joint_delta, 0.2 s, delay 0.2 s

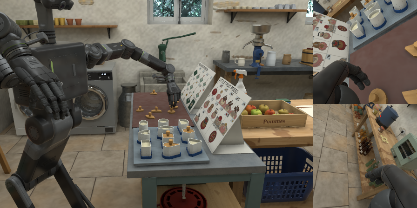R joints 138 85 -107 123 -93 84 -141, 369 -359 363, 0 0 -100, 100 0 0, 96, tips 15 -12 123, 21 106 124, 4 106 125, -13 107 122, -28 104 102. L joints 45 93 -79 63 152 -61 -102, 287 637 67, 1 0 -100, -70 71 0, 32, tips 15 -23 124, 24 -71 125, 6 -70 126, -10 -41 66, -21 -40 59. Torso joints 381. Base. Camera 902 -796 587, -43 85 -32, 89 45 0

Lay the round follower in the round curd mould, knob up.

L485477484474526511470478t501491500i500509500m500510500r500500500l500500499 B500500500
